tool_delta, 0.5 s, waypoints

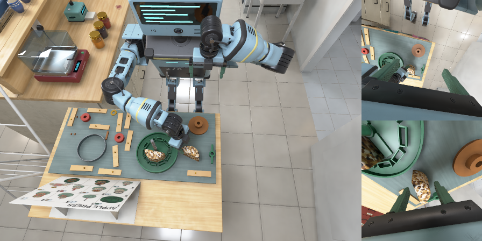R -19 952 345, 23 97 -11, 46 -1 89, 62. L 78 655 545, 0 100 0, 100 0 -8, 110. Base. Camera 1051, -4 89 45, 100 4 0

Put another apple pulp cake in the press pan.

R501498531501500500462 L500500500500500500500 B500500500
